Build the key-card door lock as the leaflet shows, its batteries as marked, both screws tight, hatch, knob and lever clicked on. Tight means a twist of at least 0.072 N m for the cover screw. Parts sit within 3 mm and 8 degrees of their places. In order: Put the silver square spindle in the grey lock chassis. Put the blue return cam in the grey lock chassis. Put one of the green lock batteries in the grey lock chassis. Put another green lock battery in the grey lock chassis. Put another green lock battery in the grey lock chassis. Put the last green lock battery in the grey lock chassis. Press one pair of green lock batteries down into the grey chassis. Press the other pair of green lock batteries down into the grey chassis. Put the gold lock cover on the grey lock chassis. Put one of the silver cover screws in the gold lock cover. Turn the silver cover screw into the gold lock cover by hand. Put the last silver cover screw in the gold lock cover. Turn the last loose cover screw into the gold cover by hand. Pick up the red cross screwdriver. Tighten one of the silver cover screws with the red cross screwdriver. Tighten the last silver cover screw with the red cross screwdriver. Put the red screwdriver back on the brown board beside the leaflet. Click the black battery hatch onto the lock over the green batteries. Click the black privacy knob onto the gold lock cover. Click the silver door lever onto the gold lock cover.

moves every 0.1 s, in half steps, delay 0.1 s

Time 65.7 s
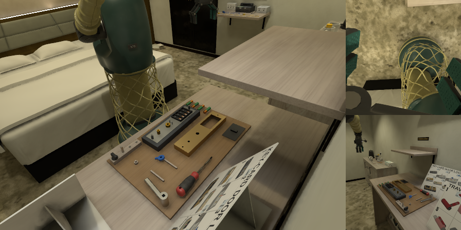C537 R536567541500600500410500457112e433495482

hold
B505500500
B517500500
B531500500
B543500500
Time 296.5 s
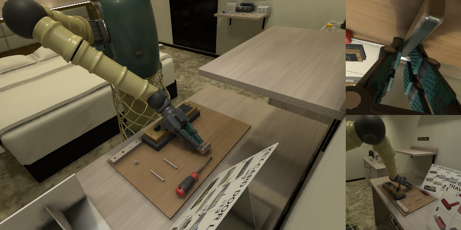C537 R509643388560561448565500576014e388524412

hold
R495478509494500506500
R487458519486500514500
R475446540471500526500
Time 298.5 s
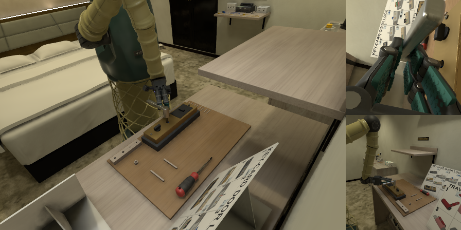C537 R478622429515501401499600501014e459507452

R499500504
R498502506499498502500
hold
R499500502
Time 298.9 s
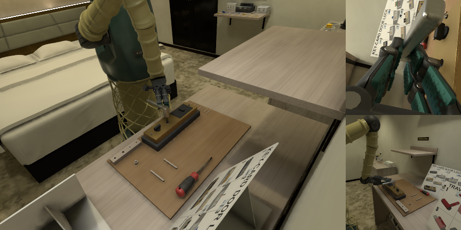C537 R478623430516501401499600501014e460507453

R498504499
R500510500
R502512501
R499512502e505516493
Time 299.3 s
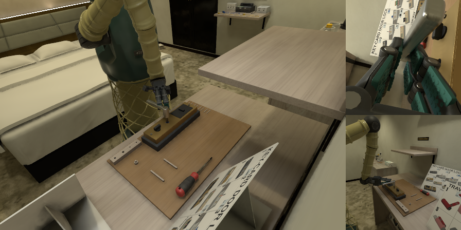C537 R478624430516501401499600501014e461509452

hold
R500506500
hold
hold
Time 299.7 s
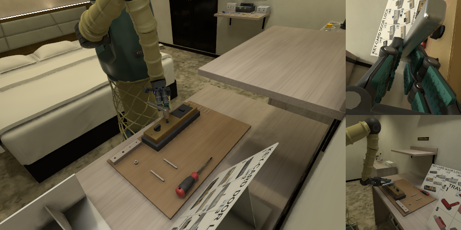C537 R478625430515499401499600499014e461510452

R500514500
R500526500
R502532501
R503532499e500522487
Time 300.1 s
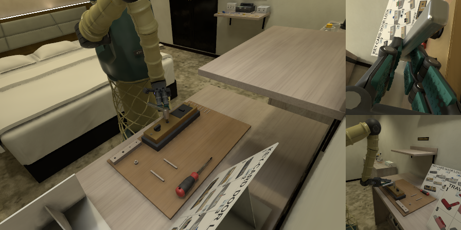C537 R478627431515497401499600497017e464514452

R499528496e495518485
R500526494
R501518496
hold
